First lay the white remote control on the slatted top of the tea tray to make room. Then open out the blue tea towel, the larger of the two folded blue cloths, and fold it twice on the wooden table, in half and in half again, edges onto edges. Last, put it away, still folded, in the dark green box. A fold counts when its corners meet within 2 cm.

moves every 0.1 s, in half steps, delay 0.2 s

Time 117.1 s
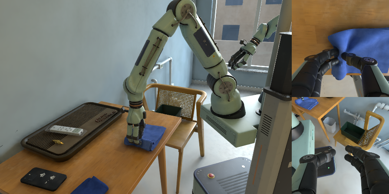C524 R642603597438578493492503600026t500475676i515523678m485524678e732500543 L485648464500600500539500592006t500514674i515486676m485485676e535511487

L507414535m500504499
L508414543502502498500t500495498i500505499m500504499
L510414557502502498500t500494498m500504499
L512414569500504498500
L513416577500506498500i500506498m500505499
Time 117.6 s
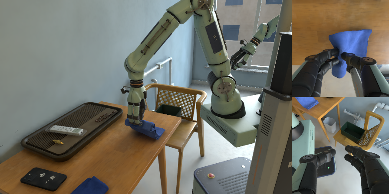C524 R642603597438578493492503600026t500475676i515523678m485524678e732500543 L487624475500600500541500591005t500513675i515487677m485486677e556500487

L513418581
L514424585502504498500
L517432591502504498500t500493497m500505498
L518448599i500506498
L521466606504502497500
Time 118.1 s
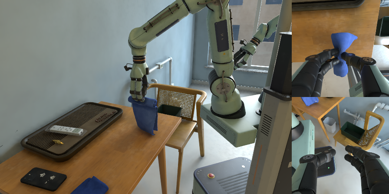C524 R642603597438578493492503600026t500475676i515523678m485524678e732500543 L491604496500600500545500589004t500513675i515487677m485487677e571497486

L523484610506502497500
L525498610506500497500
L526506612508500497500
L524506612508500497500
L526506612508500497500
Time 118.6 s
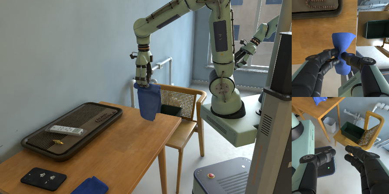C524 R642603597438578493492503600026t500475676i515523678m485524678e732500543 L496599521502600502546497589004t500513675i515487677m485487677e571496487

L526506612506500497500
L526508612506500497500
L526508612508500497500
L526508612508500497500
L525506610508500497500
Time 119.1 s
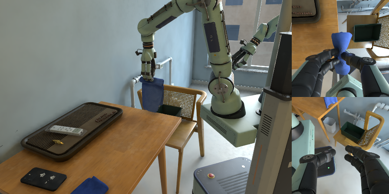C524 R642603597438578493492503600026t500475676i515523678m485524678e732500543 L503601550504600507545492589004t500513675i515487677m485487677e563498490

L527512609508500497500
L529520607
L533530605506500497500
L534538600508500499500
L539548595508500499500e444530546
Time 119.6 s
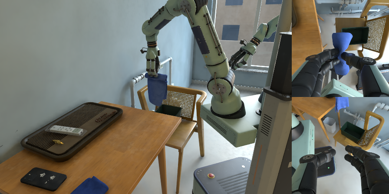C524 R642603597438578493492503600026t500475676i515523678m485524678e732500543 L511606581507599512545487588004t500513675i515488677m485487677e546504501

L539552592506500499500
L539556590506500497500
L539558590506502497500
L541558589506500499500
L541558589508500499500
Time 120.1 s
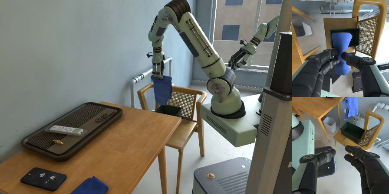C524 R642603597438578493492503600026t500475676i515523678m485524678e732500543 L521618603509598515545482588004t500513675i515488677m485487677e534511513

L541558589
L539556590506500499500
L539558590506500497500
L538556588506500497500e486554577
L536554584506500499500e492554574
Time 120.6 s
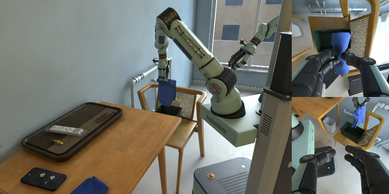C524 R642603597438578493492503600026t500475676i515523678m485524678e732500543 L532634629511597519545478587004t500513675i515488677m485487677e526525537

L533550576506500499500
L524538557506500499500
L513524535
L504508516
hold
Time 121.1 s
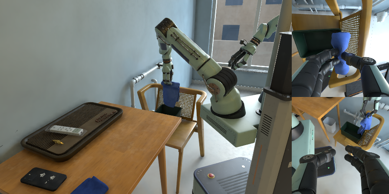C524 R642603597438578493492503600026t500475676i515523678m485524678e732500543 L540645646513597522544475586003t500513675i515488677m485488677e525535551

hold
hold
hold
hold
hold
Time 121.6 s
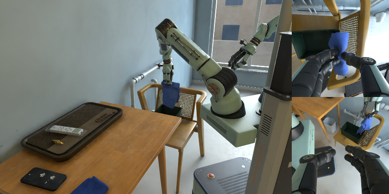C524 R642603597438578493492503600026t500475676i515523678m485524678e732500543 L540646647513597523544474586003t500513675i515488677m485488677e526536553

hold
L500500500
hold
hold
hold
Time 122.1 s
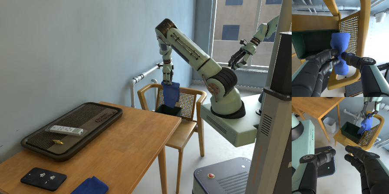C524 R642603597438578493492503600026t500475676i515523678m485524678e732500543 L540646647513597523544474586003t500513675i515488677m485488677e526536553

hold
hold
hold
hold
hold
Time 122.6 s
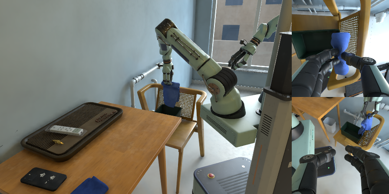C524 R642603597438578493492503600026t500475676i515523678m485524678e732500543 L540646647513597523544474586003t500513675i515488677m485488677e526536553

hold
hold
hold
hold
hold
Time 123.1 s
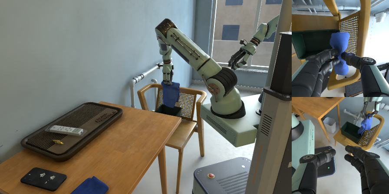C524 R642603597438578493492503600026t500475676i515523678m485524678e732500543 L540646647513597523544474586003t500513675i515488677m485488677e526536553

hold
hold
hold
hold
hold
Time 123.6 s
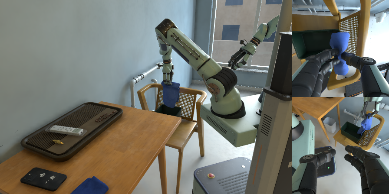C524 R642603597438578493492503600026t500475676i515523678m485524678e732500543 L540646647513597523544474586003t500513675i515488677m485488677e526536553

hold
hold
hold
hold
hold
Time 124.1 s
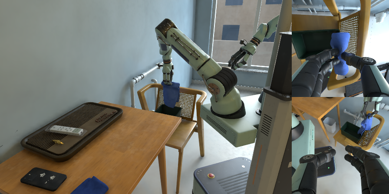C524 R642603597438578493492503600026t500475676i515523678m485524678e732500543 L540646647513597523544474586003t500513675i515488677m485488677e526536553

hold
hold
hold
hold
hold
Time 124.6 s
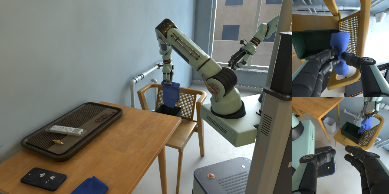C524 R642603597438578493492503600026t500475676i515523678m485524678e732500543 L540646647513597523544474586003t500513675i515488677m485488677e526536553

L490518487496500503500
L482538474491498505500
L477550465489498508500
L479550465489500508500
L482556470491500505500
L485562482493500505500e493530519
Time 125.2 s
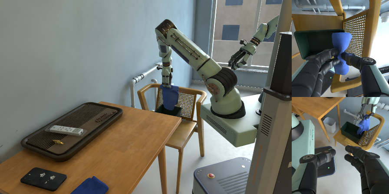C524 R642603597438578493492503600026t500475676i515523678m485524678e732500543 L537652642509598518544480587003t500513675i515488677m485488677e526538554

L495566495
L503562510
L514548530
L523536549500500500500
L528528557
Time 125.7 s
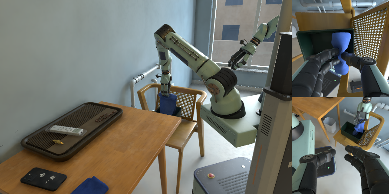C524 R642603597438578493492503600026t500475676i515523678m485524678e732501543 L535669640506599513545486588003t500513675i515488677m485487677e525547562

L528528555
L520532540
L509536521
L495536495
L486534474e481512491
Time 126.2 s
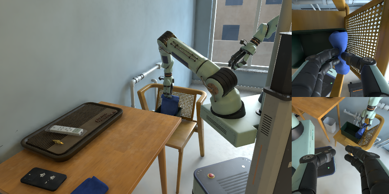C524 R642603597438578493492503600026t500475676i515523678m485524678e732501543 L541677651506599512545486588003t500513675i515488677m485487677e529555571

L480538458
L478542455
L478544455
L478546455
L480542458
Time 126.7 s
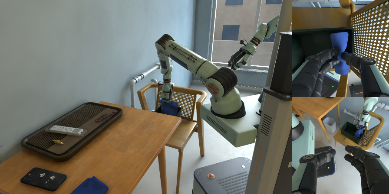C524 R642603597438578493492503600026t500475676i515523678m485524678e732500543 L537687645506599513545486588003t500513675i515488677m485487677e526559570

L483536466
L489520479
L497508492
hold
hold
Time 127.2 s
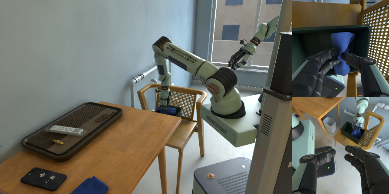C524 R642603597438578493492503600026t500475676i515523678m485524678e732500543 L533696636506599513545486588003t500513675i515488677m485487677e522562568

hold
hold
hold
L500482502
L503466504
L503452506e500474486
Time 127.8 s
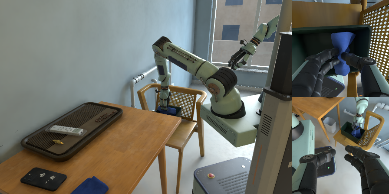C524 R642603597438578493492503600026t500475676i515523678m485524678e732500543 L533696636506599513545486588003t500513675i515488677m485487677e522562568

L505452505
L503458504
L503466504
L502480502
hold
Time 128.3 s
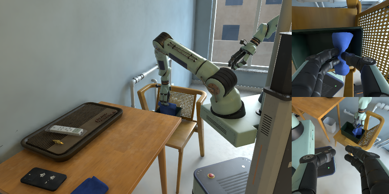C524 R642603597438578493492503600026t500475676i515523678m485524678e732500543 L533685637506599513545486588003t500513675i515488677m485487677e522555565

L500500500
hold
hold
hold
hold
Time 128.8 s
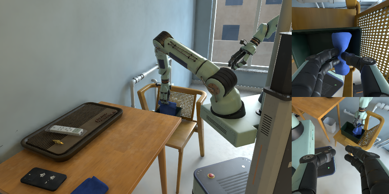C524 R642603597438578493492503600026t500475676i515523678m485524678e732500543 L533684637506599513545486588003t500513675i515488677m485487677e523554564

hold
hold
hold
hold
L500498500
hold
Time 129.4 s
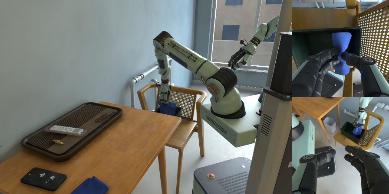C524 R642603597438578493492503600026t500475676i515523678m485524678e732500543 L533684637506599513545486588003t500513675i515488677m485487677e523554564

hold
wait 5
L500472498498502500500
L500440498496504503500
L499408496497506505500
L499394492494510503500e512444468
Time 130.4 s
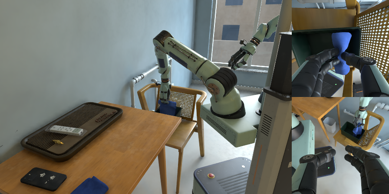C524 R642603597438578493492503600026t500475676i515523678m485524678e732500543 L533678637506599512546487588003t500513675i515488677m485487677e524550562

L494398487492518503500e507450463
L491414481493530505500e503458465
L491436479495546505500
L491452479495558505500
L491462477495566505500
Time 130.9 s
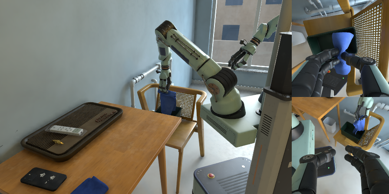C524 R642603597438578493492503600026t500475676i515523678m485524678e732500543 L532654633503600507565493576003t500513675i515488677m485488677e525537554

L490464475495568505500
L488468471495566505500
L488472469497566505500t500494498
L487476467496568503500e490488469
L485478464496568503500e489490467
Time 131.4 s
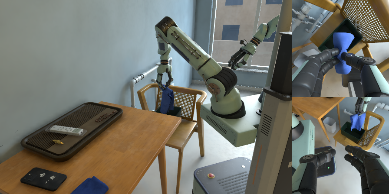C524 R642603597438578493492503600026t500475676i515523678m485524678e732500543 L529646627501600502595498532003t500513675i515488677m485488677e525534549

L482484458496566503500e489488463
L480490454498566500500t500494497
L479496450500566500500i500506498
L477498451500568500500
L477500451498568500500t500494498
